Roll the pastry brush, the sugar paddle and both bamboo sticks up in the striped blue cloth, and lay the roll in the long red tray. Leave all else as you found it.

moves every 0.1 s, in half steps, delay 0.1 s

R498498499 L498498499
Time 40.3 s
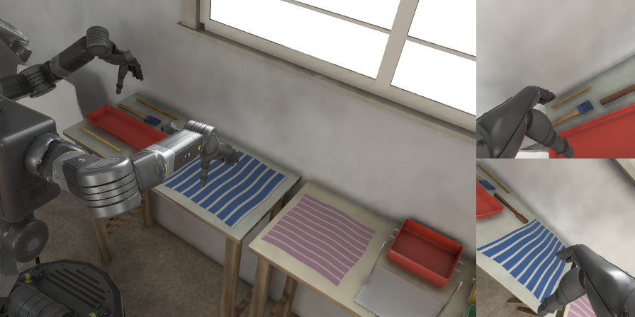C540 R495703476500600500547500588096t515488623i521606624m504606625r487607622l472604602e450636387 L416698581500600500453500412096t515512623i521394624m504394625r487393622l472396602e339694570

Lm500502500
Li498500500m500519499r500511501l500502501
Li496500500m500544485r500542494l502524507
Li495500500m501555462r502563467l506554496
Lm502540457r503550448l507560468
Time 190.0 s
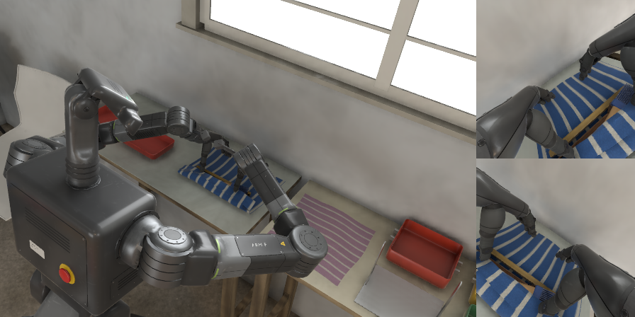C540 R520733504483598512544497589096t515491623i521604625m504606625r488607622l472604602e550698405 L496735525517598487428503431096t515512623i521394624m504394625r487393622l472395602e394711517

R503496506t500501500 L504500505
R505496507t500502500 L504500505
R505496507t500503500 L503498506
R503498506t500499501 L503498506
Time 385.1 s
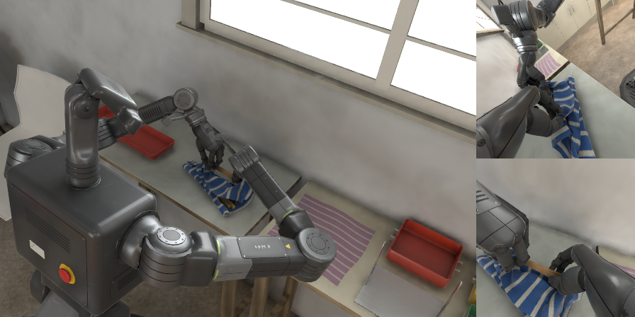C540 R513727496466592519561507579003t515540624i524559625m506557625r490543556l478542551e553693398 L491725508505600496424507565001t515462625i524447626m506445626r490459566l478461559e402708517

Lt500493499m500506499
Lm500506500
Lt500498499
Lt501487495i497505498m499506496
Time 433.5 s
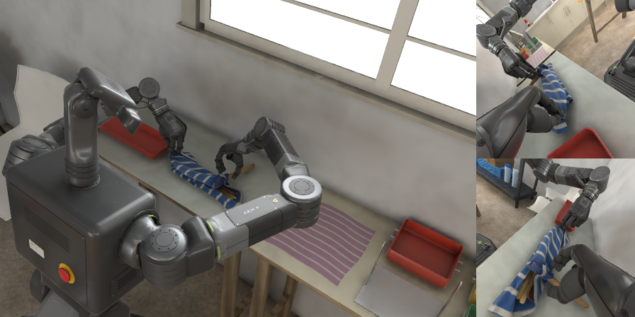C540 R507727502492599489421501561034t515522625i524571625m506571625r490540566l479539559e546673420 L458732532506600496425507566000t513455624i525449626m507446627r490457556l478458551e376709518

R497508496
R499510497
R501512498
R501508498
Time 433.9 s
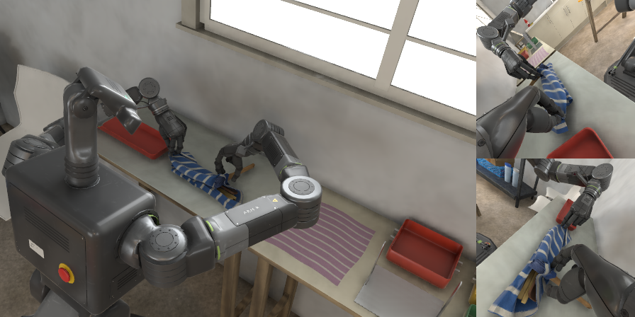C540 R506729502492599489421501561034t515522625i524571625m506571625r490540566l479539559e546673419 L458732532506600496425507566000t513455624i525449626m507446627r490457556l478458551e376709518

R499506497499500502500
R499504497
hold
hold
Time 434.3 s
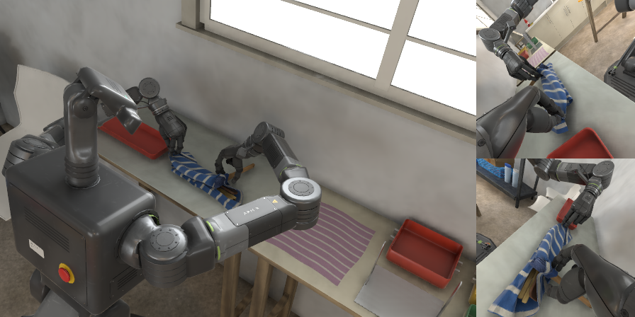C540 R506731502492599488421500561034t515522625i524571625m506571625r490540566l479539559e546674420 L458732532506600496425507566000t513455624i525449626m507446627r490457556l478458551e376709518

hold
hold
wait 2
Rt500506500i500496500m500495500
hold
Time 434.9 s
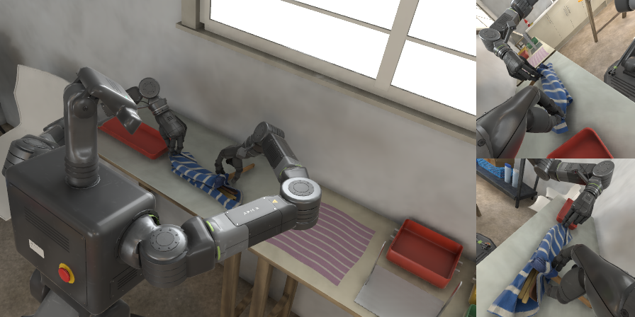C540 R506731502492599488421500561034t515522625i524571625m506571625r490540566l479539559e546674420 L458732532506600496425507566000t513455624i525449626m507446627r490457556l478458551e376709518

Rt500506500i500496500m500495500
Rt500505500i500496500m500495500
Rt500505500i500496500m500495500
Rt500504500i500496500m500495500
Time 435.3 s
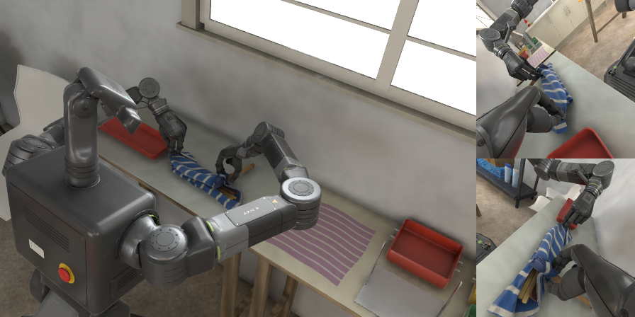C540 R506731502492599488421500561021t515529625i524566625m506565625r490540566l479539559e546674420 L458732532506600496425507566000t513455624i525449626m507446627r490457556l478458551e376709518

Rt500505500i500496500m500495500
Rt500505500i500496500m500495500
Rt500505500i500495500m500495500
Rt499505500i500495500m500497500
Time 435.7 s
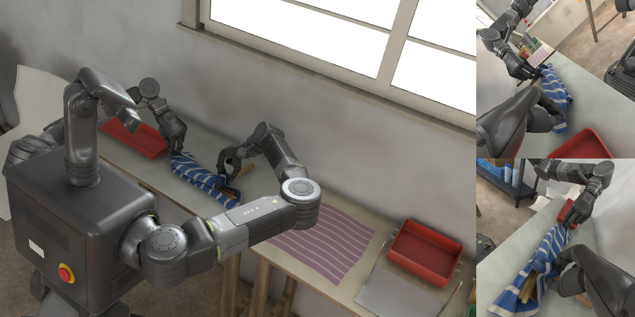C540 R506731502492599488421500561010t516535625i524561625m506559625r490540566l479539559e546674420 L458732532506600496425507566000t513455624i525449626m507446627r490457556l478458551e376709518

Rt500506498i499498499m500497498
Rt502522490i498491496m499490494r500500498l500501498
Rt505535481i497484492m499483490r500500497l501500497
Rt506539478i497481491m499480489r500500497l501500497
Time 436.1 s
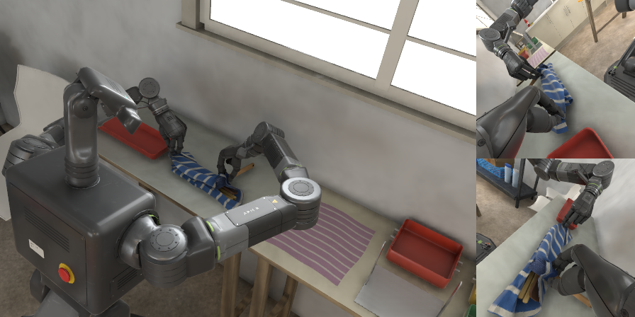C540 R506731502492599488421500561006t515537624i523559625m506558625r490540566l479539559e546674420 L458732532506600496425507566000t513455624i525449626m507446627r490457556l478458551e376709518

Rt505537479r500500497l501500497
Rr500500497
Rt505538478r500500497l500500498
Rm501483490r500500497l500500498
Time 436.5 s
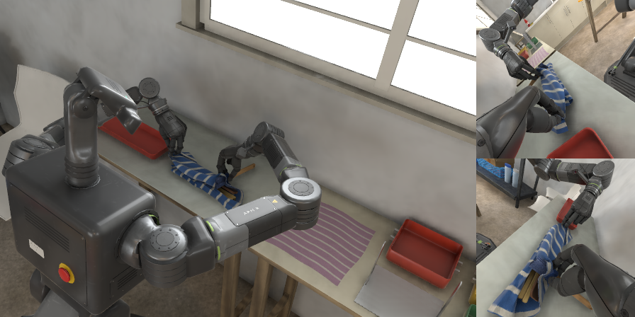C540 R506731502492599488421500561004t515538624i525558624m504556625r490540562l479539555e546674420 L458732532506600496425507566000t513455624i525449626m507446627r490457556l478458551e376709518

hold
Rr500501497l500501498
hold
hold
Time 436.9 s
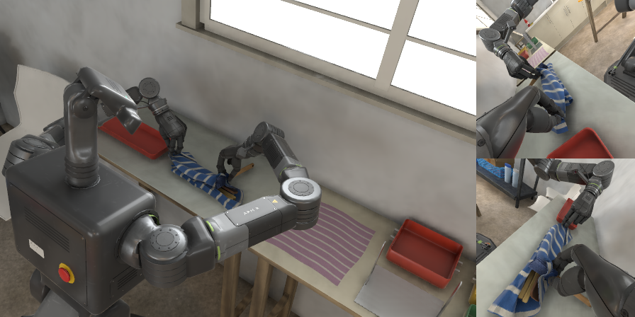C540 R506731502492599488421500561004t516538624i525558624m508557625r490540559l479540553e546674420 L458732532506600496425507566000t513455624i525449626m507446627r490457556l478458551e376709518

hold
Ri495482492m497482490r500501499l500501499
hold
hold
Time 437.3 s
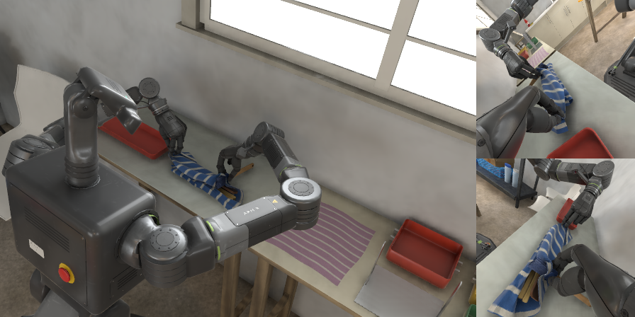C540 R506731502492599488421500561004t516538624i525558624m508557625r490541557l479541552e546674420 L458732532506600496425507566000t513455624i525449626m507446627r490457556l478458551e376709518

Rr500501499l500501500
hold
hold
hold
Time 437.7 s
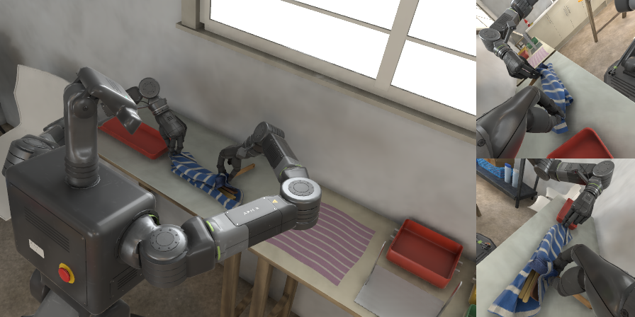C540 R506731502492599488421500561004t516538624i523558624m508557625r490542556l478542551e546674420 L458732532506600496425507566000t513455624i525449626m507446627r490457556l478458551e376709518

hold
hold
hold
hold
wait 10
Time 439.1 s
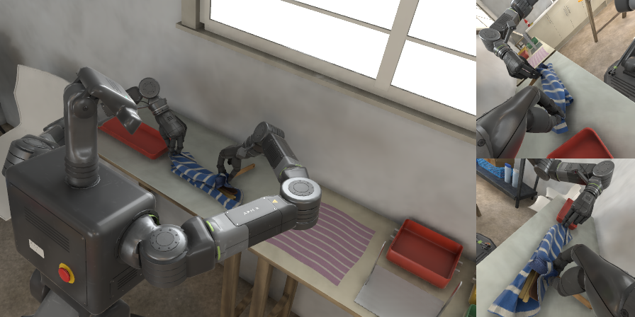C540 R506731502492599488421500561004t516538624i523558624m508557625r490542556l478542551e546674420 L458732532506600496425507566000t513455624i525449626m507446627r490457556l478458551e376709518

hold
R501496498501500498500 L501494498
R502494496 L504492500
R502492496504500497500 L509488500
R505490496506500497500 L511486501
R505488496507502495500 L514482503
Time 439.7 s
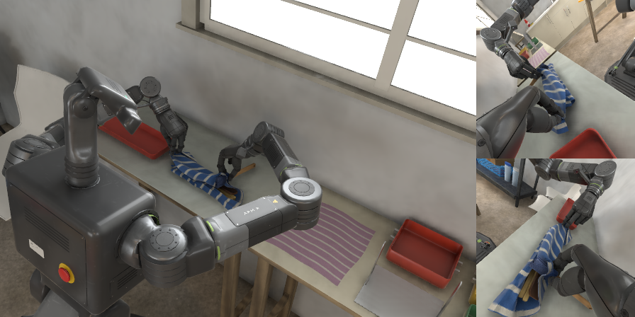C540 R507730502493599490421501561004t516538624i523558624m508557625r490542556l478542551e546674419 L459731532506600496425507566000t513455624i525449626m507446627r490457556l478458551e377708518

R506486497507502495500 L518478505
R506484497507500495500 L520478506
R509484496508500493500 L520476509
R509484496508500493500 L522478509
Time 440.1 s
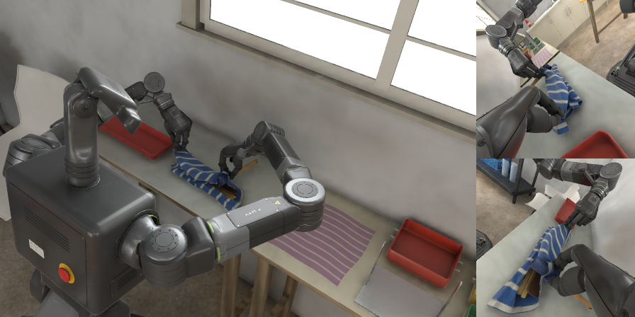C540 R508728502496600495421500562004t516538624i523558624m508557625r490542556l478542551e548672417 L463727534506600496425507566000t513455624i525449626m507446627r490457556l478458551e381707519

R511486497508500493500 L525478509
R513488498510500494500 L527484510
R514490499510500494500 L526488511
R514492499510500494500 L527494514
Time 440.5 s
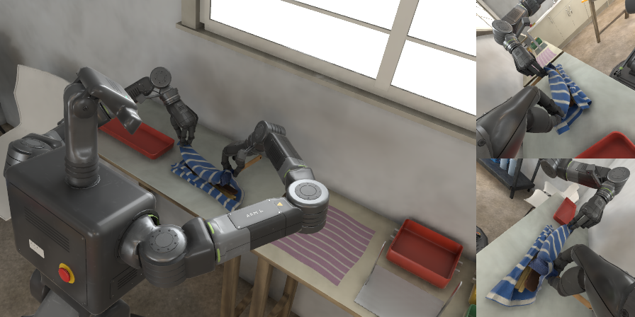C540 R511725502501600501421500562004t516538624i523558624m508557625r490542556l478542551e549671414 L468724536506600496425507566000t513455624i525449626m507446627r490457556l478458551e387704520

R513494500508500493500 L526496516
R514496499508500493500 L526498516
R516496499508500493500e503492490 L526498516
R518496500508500493500 L526502516
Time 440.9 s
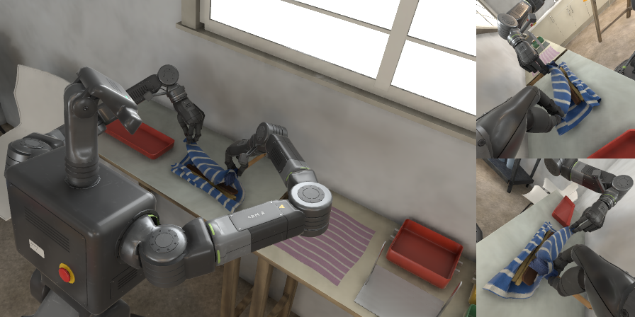C540 R514725502505600507421500562004t516538624i523558624m508557625r490542556l478542551e550670412 L473723540506600496425507566000t513455624i525449626m507446627r490457556l478458551e393701521

R518498500508500493500i497483493 L526504516
R515502501510500494500 L524506515
R515502501510500494500 L523506517
R517500502508500493500 L521508516
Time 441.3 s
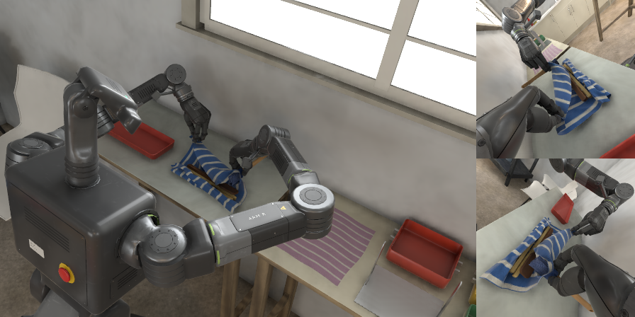C540 R518725503510599513421500562004t516539624i522559625m508557625r490542556l478542551e551670409 L478725543506600495425507566000t513455624i525449626m507446627r490457556l478458551e400699520

R517502502508500493500i498481492 L519508515
R514502503507500495500 L515508510
R510502503506500497500 L511506508
R508500502t504539478i495481492m497481490 L508504506
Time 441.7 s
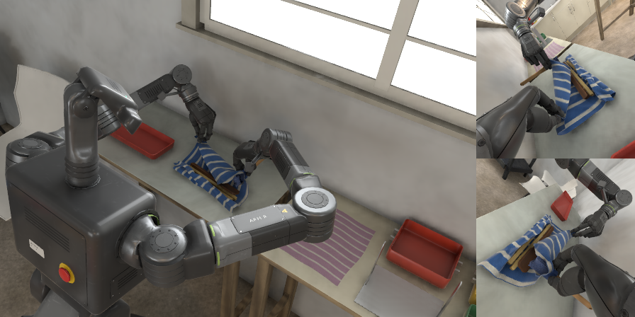C540 R521726504513597518421499562004t516538624i525558625m508557625r490542556l478542551e551670408 L482727546506600496425507566000t513455624i525449626m507446627r490457556l478458551e405697520

R505500498502500496500 L506502506
hold
hold
Ri501478491
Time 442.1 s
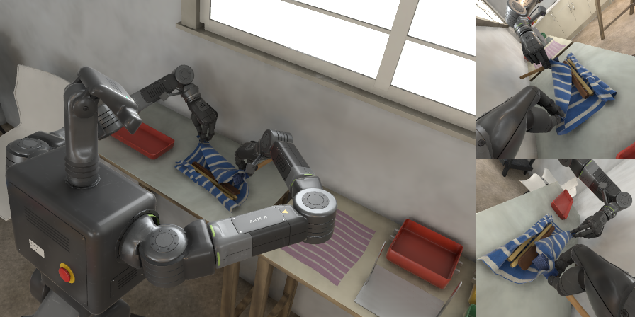C540 R522726504515597519421500562004t517539624i519560625m505555624r490542556l478542551e552671407 L484728547506600496425507566000t513455624i525449626m507446627r490457556l478458551e408695519

hold
hold
Rt504541476m499479488
Ri491485493
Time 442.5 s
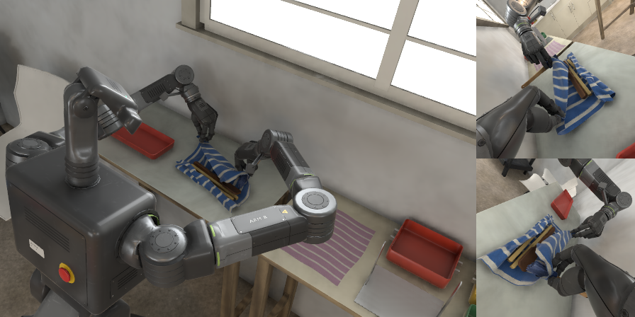C540 R522726504515597519421500562004t515537625i529554624m506557625r490542556l478542551e552671407 L484728547506600496425507566000t513455624i525449626m507446627r490457556l478458551e408695519

hold
hold
Ri495481491
hold
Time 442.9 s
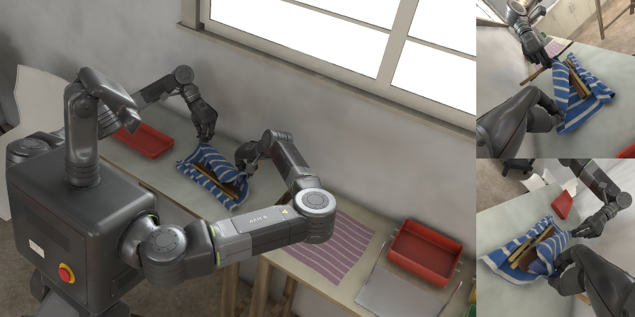C540 R522726504515597519421500562004t515537624i524557625m505556625r490542556l478542551e552671407 L483728547506600496425507566000t513455624i525449626m507446627r490457556l478458551e408696519

hold
hold
Rt502541477i503478490m500485491
hold
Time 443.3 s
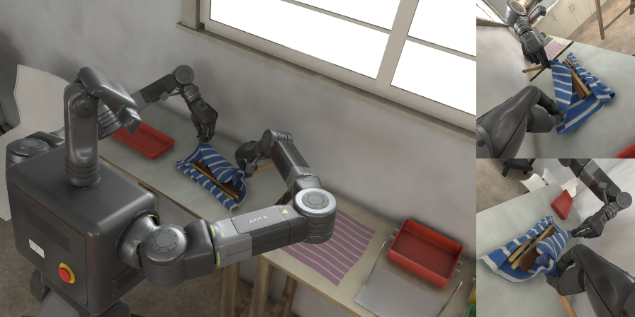C540 R522726504515597519421500562002t520538624i517559625m505551623r490542556l478542551e552671407 L483728547506600496425507566000t513455624i525449626m507446627r490457556l478458551e408696519

hold
hold
Rt502542476i495479490m499482489
hold
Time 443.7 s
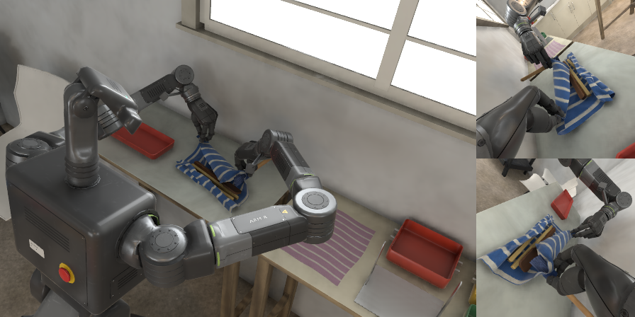C540 R522726504515597519421500562004t519537625i525558625m506554625r490542556l478542551e552671407 L483728547506600496425507566000t513455624i525449626m507446627r490457556l478458551e408696519

hold
hold
hold
hold
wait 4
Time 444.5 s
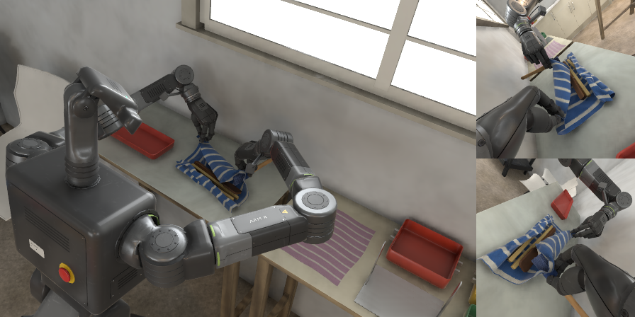C540 R522726504515597519421500562003t519538624i522559625m506554625r490542556l478542551e552671407 L483728547506600496425507566000t513455624i525449626m507446627r490457556l478458551e408696519

hold
R501498498
R505498496
R506498492
R508498489
R510498490
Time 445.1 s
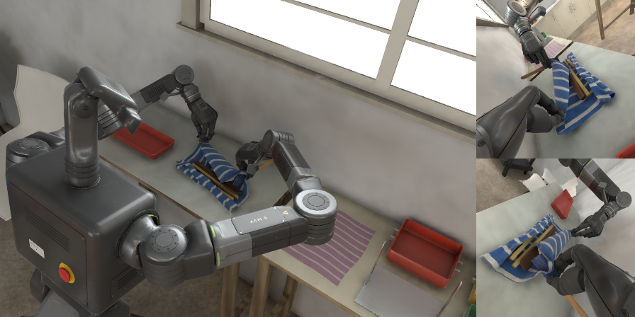C540 R523726504515597519421500562003t519538624i522559625m506554625r490542556l478542551e552671406 L483728547506600496425507566000t513455624i525449626m507446627r490457556l478458551e408696519

R510498490
R510498490
R510498490
R509498491
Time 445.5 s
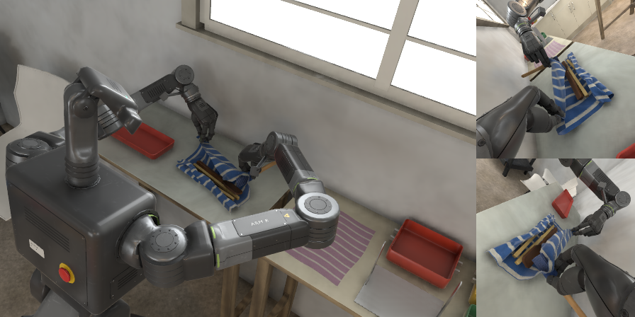C540 R526726502515597519421500562003t519539624i522559625m506554625r490542556l478542551e553671404 L484728547506600496425507566000t513455624i525449626m507446627r490457556l478458551e408696519

R509498491
R509498491
R510498490
R510498490
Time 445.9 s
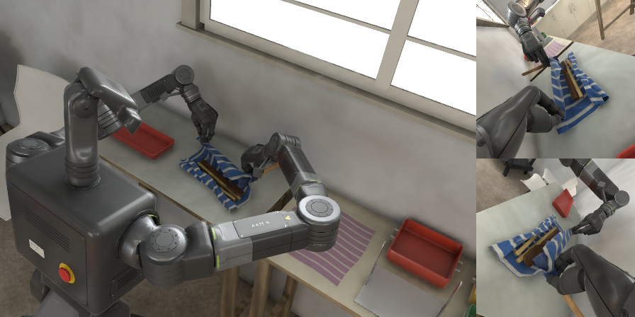C540 R528726501515597519421500562003t520539624i522560626m506554625r490542556l478542551e553672403 L484728547506600496425507566000t513455624i525449626m507446627r490457556l478458551e408696519

R510496490
R507496490
hold
hold
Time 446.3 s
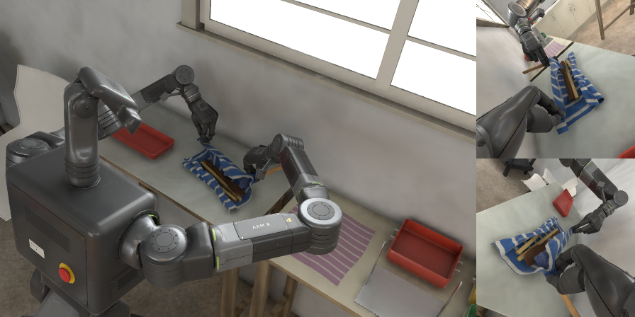C540 R529726499515597519421499562003t521540624i522562626m506554625r490542556l478542551e554672401 L484728547506600496425507566000t513455624i525449626m507446627r490457556l478458551e408696519

hold
hold
hold
hold
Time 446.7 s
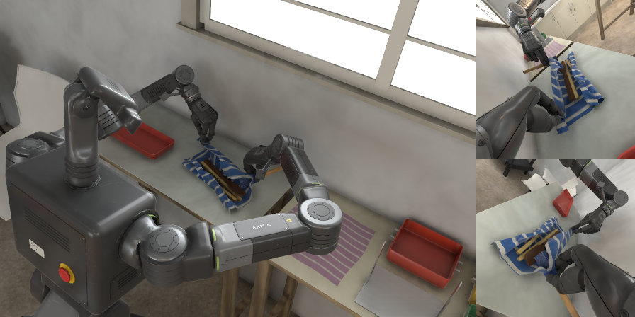C540 R529726499515597519421499562002t521540624i522562626m506554625r490542556l478542551e554672401 L484728547506600496425507566000t513455624i525449626m507446627r490457556l478458551e408696519

hold
hold
hold
hold
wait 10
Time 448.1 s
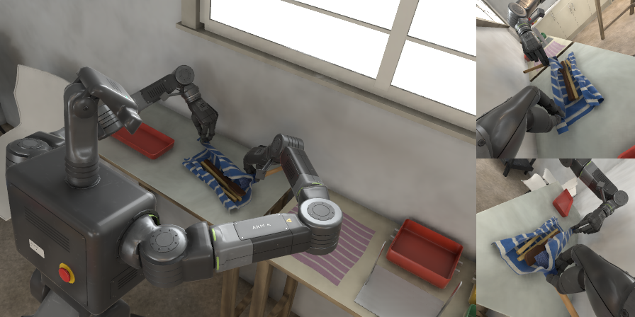C540 R529726499515597519421499562002t522541624i522562626m506554625r490542556l478542551e554672401 L484728547506600496425507566000t513455624i525449626m507446627r490457556l478458551e408696519

hold
hold
hold
hold
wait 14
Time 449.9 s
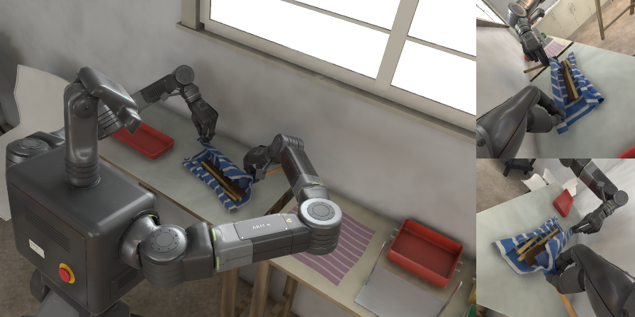C540 R529726499515597519421499562002t522541624i522562626m506554625r490542556l478542551e554672401 L484728547506600496425507566000t513455624i525449626m507446627r490457556l478458551e408696519

hold
hold
hold
hold
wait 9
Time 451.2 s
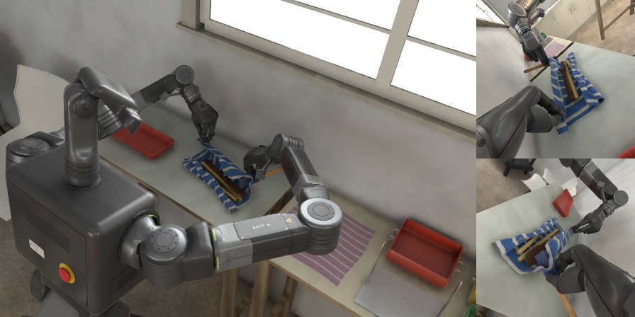C540 R529726499515597519421499562002t523541624i522562626m506553625r490542556l478542551e554672401 L484728547506600496425507566000t513455624i525449626m507446627r490457556l478458551e408696519

hold
hold
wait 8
Rt499538477i498474489m500496497
Rm501508499
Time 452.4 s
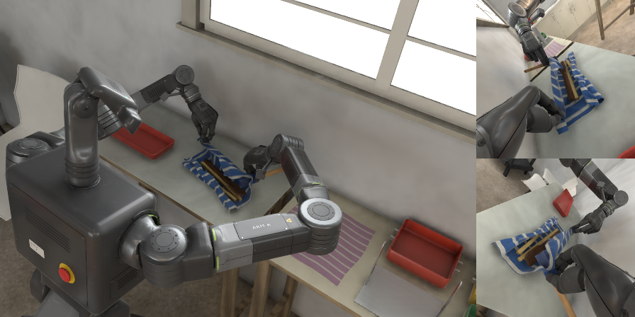C540 R529726499515597519421499562002t523541624i522562626m506553625r490542556l478542551e554672401 L484728547506600496425507566000t513455624i525449626m507446627r490457556l478458551e408696519

Rm501508499
Rt498534480i498471488m501508499
Rt500530481i499476492m501502499
Rt502529482m500494499
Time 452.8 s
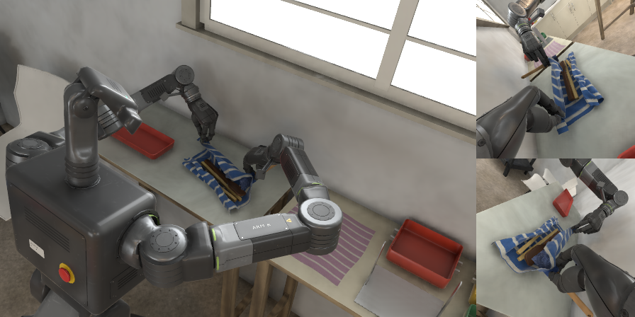C540 R529726499515597519421499562004t519548622i523567627m508567625r490542556l478542551e554672401 L484728547506600496425507566000t513455624i525449626m507446627r490457556l478458551e408696519

Rt505528483m499488499
hold
hold
hold
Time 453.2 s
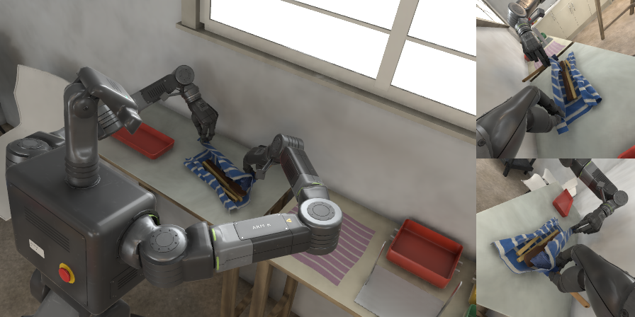C540 R529726499515597520421499562004t519547622i524567627m508566627r490542556l478542551e554672401 L484728547506600496425507566000t513455624i525449626m507446627r490457556l478458551e408696519

Rm499491497
hold
hold
Rt503529483
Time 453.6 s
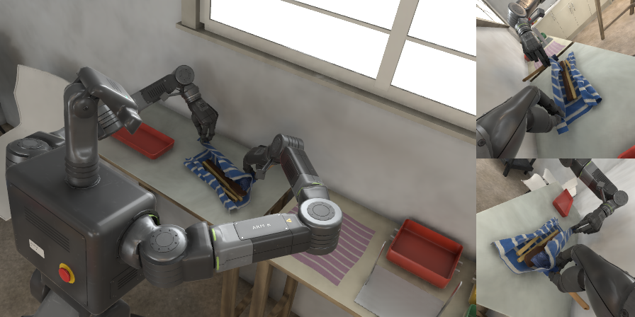C540 R529726499515597519421499562004t520548622i524567627m508565627r490542556l478542551e554672401 L484728547506600496425507566000t513455624i525449626m507446627r490457556l478458551e408696519

hold
hold
hold
hold
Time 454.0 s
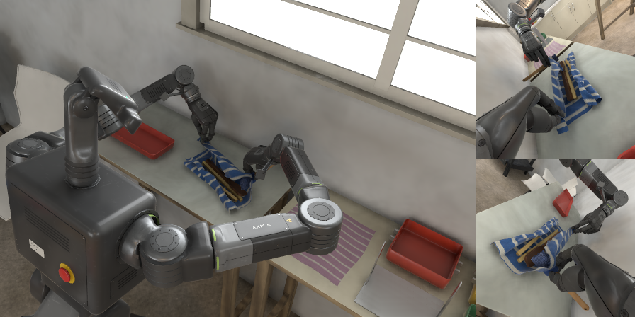C540 R529726499515597519421499562004t520548622i524567627m508566627r490542556l478542551e554672401 L484728547506600496425507566000t513455624i525449626m507446627r490457556l478458551e408696519

hold
hold
hold
hold
hold
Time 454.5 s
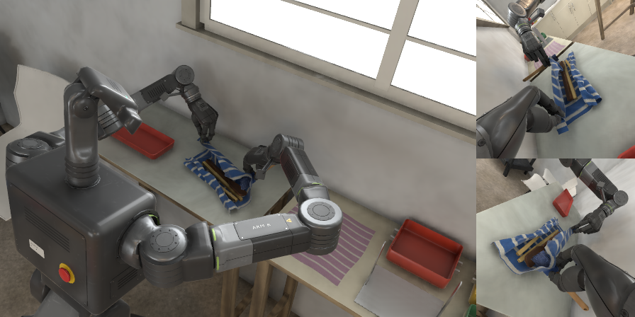C540 R529726499515597519421499562004t520548622i524567627m508566627r490542556l478542551e554672401 L484728547506600496425507566000t513455624i525449626m507446627r490457556l478458551e408696519

hold
hold
hold
hold
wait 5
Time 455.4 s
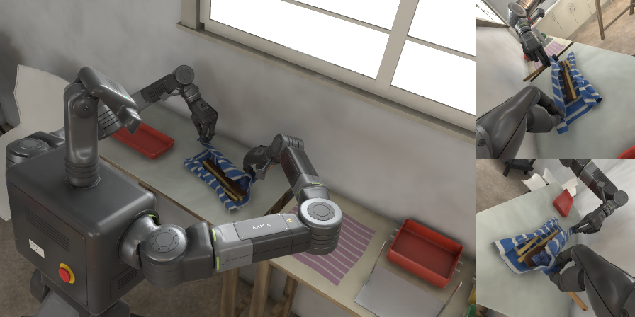C540 R529726499515597519421499562003t520548622i524568628m508566627r490542556l478542551e554672401 L484728547506600496425507566000t513455624i525449626m507446627r490457556l478458551e408696519

hold
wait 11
R502498496 L493500501
R505498496 L492500502
L490500502
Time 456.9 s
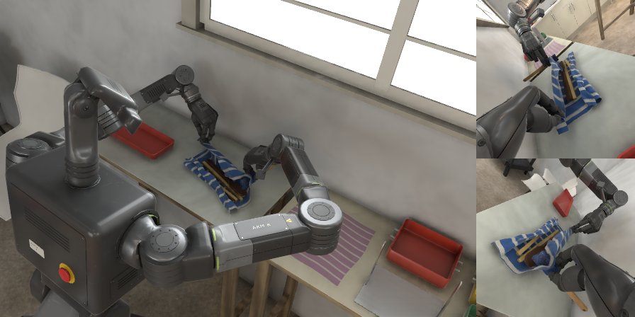C540 R529726499515597519421499562003t520548622i524568628m508566627r490542556l478542551e554672401 L484728547506600496425507566000t513455624i525449626m507446627r490457556l478458551e408696519

R505496496 L490498502
R506496494e501494498 L487500502
R506496492 L487500502
R505498491 L487500502
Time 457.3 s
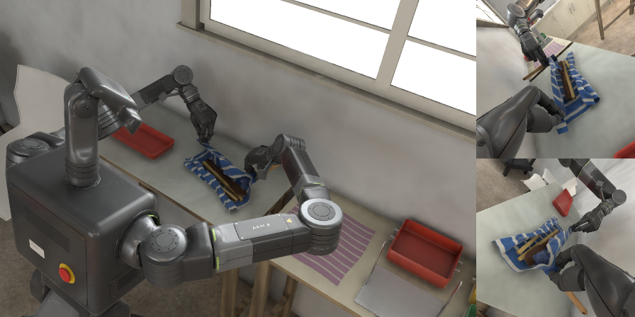C540 R530726499514597520422499562003t521549622i524569628m508566627r490542556l478542551e554672400 L483728547506600496425507566000t513455624i525449626m507445627r490457556l478458551e407696519

R505498491 L487498502
R506500492
R506500492 L486500504
R509500491 L486500504
